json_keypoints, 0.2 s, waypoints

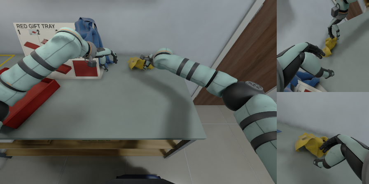R 740 -39 850, 22 45 -86, 96 -26 11, 32, tips 13 17 104, 18 62 105, 3 61 105. L 641 135 928, 14 -12 -98, -79 58 -18, 49, tips 13 -9 105, 18 -69 105, 4 -70 105. Base. Head 0 36. Camera 216 1 1248, 63 0 -78, 0 -100 0
{"right": {"points": [713.6, -93.5, 953.8, 714.9, -32.2, 847.4, 764.7, -45.8, 852.9], "thumb": [12.7, 17.1, 104.2], "index": [17.8, 61.7, 105.1], "middle": [3.4, 61.5, 105.2]}, "left": {"points": [623.3, 149.3, 1045.5, 613.6, 155.5, 921.2, 667.8, 115.5, 933.9], "thumb": [12.7, -8.6, 104.7], "index": [17.7, -69.4, 105.2], "middle": [3.8, -70.1, 105.1]}, "base": [0.0, 0.0, 0.000], "head": [0.001, 0.629]}

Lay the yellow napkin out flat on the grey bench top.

{"right": {"points": [722.4, -96.8, 968.0, 719.7, -48.6, 855.1, 770.3, -57.2, 862.1], "thumb": [12.9, 16.9, 104.2], "middle": [3.5, 62.0, 105.2]}, "left": {"points": [656.0, 133.2, 1034.7, 647.0, 138.9, 910.4, 702.4, 100.9, 923.4], "thumb": [12.9, -8.5, 104.4], "index": [17.5, -69.6, 105.0]}, "base": [0.0, -0.2, 0.000], "head": [0.003, 0.631]}
